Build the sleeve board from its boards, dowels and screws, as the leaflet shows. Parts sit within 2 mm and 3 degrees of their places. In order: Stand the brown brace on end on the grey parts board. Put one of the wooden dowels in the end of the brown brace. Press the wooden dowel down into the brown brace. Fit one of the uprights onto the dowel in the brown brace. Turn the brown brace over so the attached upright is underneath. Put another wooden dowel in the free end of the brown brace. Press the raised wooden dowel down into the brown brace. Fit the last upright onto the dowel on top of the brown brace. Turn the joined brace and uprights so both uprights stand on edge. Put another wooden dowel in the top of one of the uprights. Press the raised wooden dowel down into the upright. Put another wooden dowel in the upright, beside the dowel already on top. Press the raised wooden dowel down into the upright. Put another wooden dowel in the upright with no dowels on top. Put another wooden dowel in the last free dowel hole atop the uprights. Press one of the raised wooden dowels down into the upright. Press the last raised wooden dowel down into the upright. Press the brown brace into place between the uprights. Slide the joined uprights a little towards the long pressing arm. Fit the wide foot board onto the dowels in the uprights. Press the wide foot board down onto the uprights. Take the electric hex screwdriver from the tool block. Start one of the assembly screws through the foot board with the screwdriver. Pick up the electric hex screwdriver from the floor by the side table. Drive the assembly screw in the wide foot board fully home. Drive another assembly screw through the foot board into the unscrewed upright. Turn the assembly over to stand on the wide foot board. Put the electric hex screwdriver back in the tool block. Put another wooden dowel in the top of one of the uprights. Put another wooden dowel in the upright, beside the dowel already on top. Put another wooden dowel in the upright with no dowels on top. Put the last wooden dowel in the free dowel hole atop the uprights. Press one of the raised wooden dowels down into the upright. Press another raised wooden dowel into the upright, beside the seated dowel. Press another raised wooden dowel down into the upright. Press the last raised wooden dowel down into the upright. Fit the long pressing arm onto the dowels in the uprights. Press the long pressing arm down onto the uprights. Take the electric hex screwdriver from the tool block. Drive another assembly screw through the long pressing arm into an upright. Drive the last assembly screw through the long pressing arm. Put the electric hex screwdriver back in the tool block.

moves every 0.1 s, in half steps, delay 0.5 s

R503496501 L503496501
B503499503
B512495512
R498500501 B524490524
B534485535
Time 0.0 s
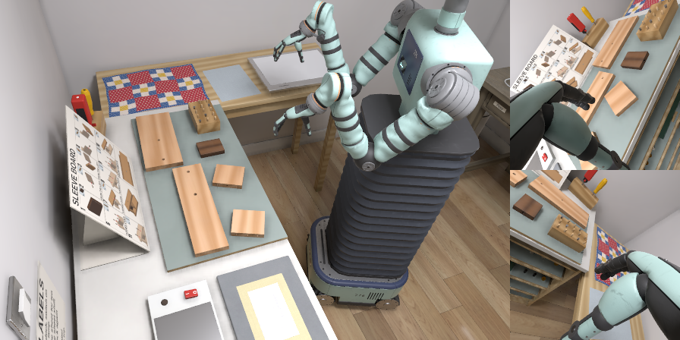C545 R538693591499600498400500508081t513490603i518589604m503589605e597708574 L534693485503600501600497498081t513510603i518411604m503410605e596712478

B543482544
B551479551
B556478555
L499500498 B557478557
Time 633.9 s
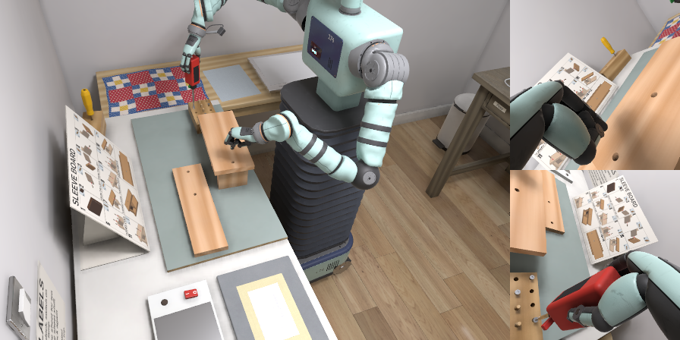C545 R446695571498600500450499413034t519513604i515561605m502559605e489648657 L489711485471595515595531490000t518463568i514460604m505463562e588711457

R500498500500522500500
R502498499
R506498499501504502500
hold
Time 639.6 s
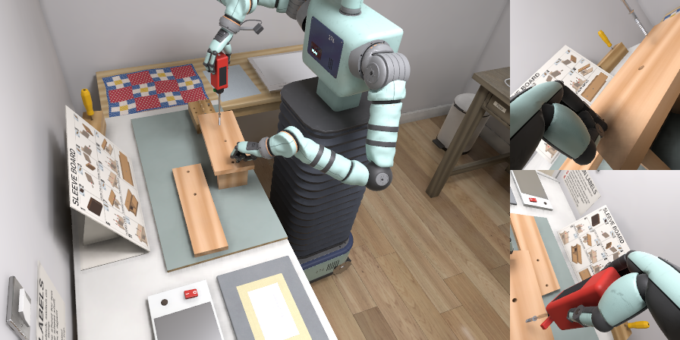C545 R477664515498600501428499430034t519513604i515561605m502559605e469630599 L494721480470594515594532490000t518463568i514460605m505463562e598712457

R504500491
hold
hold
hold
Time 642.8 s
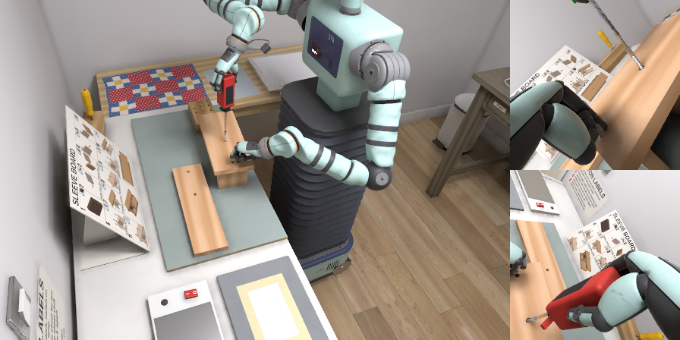C545 R481672506498600500428499430034t519513604i515561605m502559605e469635589 L494721480470594515594532490000t518463568i514460604m505463562e598712457

R500500500 Li502510496
R501500502 Li500508496
R502500503 Li499509496
R503502505 Li498508496
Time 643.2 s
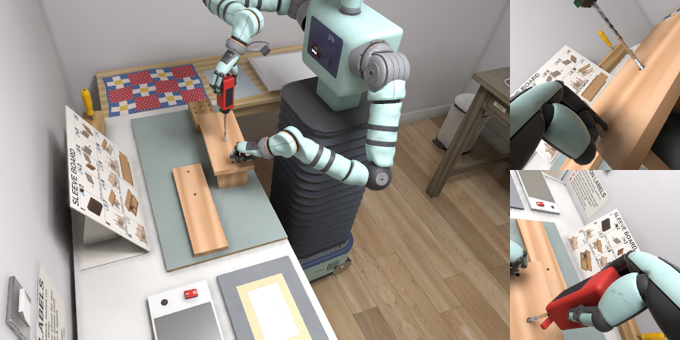C545 R480674506498600500428499430034t519513604i515561605m502559605e469636589 L494721480470594515594532490000t518463568i516461604m505463562e598712457

R501496502 L501496502500500500500
R500494500 Li501508496
Li500502499
R503496501 Li499495502
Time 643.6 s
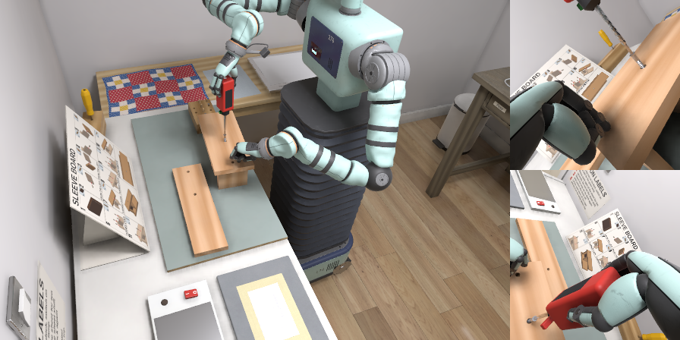C545 R480675506498600500428499430034t519513604i515561605m502559605e469637589 L494721480470594515594532490000t518463568i517463603m505463562e598712457

Li498493503
hold
Li499494502
L501498502
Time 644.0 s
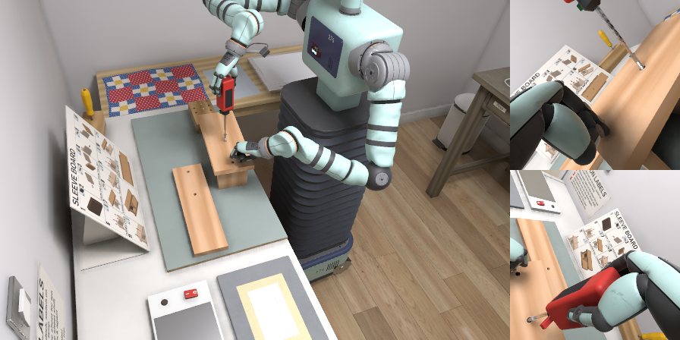C545 R480675506498600500428499430034t519513604i515561605m502559605e469637589 L493721480470594516594532490000t518463568i516469601m505463562e598712457

Li500499501
Li500501500
Li500501500
Li500501500
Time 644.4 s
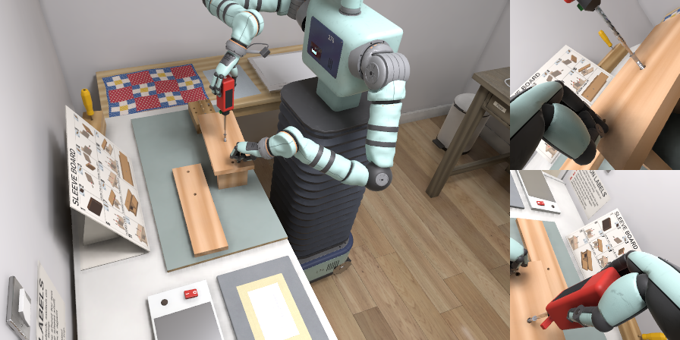C545 R480675506498600500428499430034t519513604i515561605m502559605e469637589 L494720480470594515594532490000t518463568i515462604m505463562e598712457

hold
Li500499500
hold
L501502502
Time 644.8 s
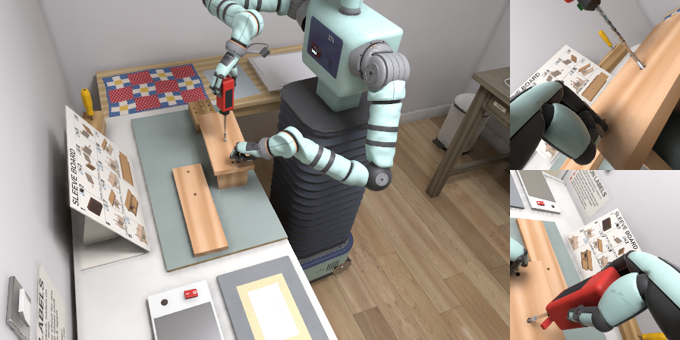C545 R480675506498600500428499430034t519513604i515561605m502559605e469637589 L494721480470594516594532490000t518463568i515461604m505463562e598712457

L501506502
L502510503
L502512503
Li499497501
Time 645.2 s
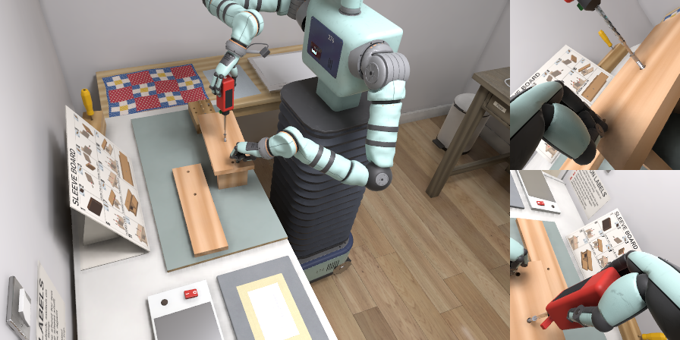C545 R480675506498600500428499430034t519513604i515561605m502559605e469637589 L494721480470594515594532490000t518463568i515462604m505463562e598712457

hold
hold
Li499497501
R499502503
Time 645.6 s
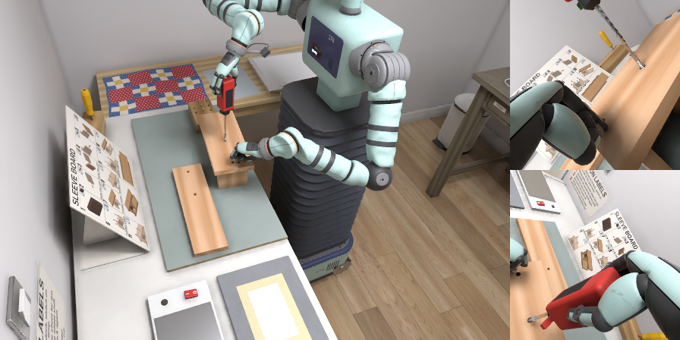C545 R481675506498600500428499430034t519513604i515561605m502559605e469637589 L494721480469594515594532490000t518463568i515461604m505463562e598712458

R498506501
R498508501 L498510501
R497510502
L497512502i500499500
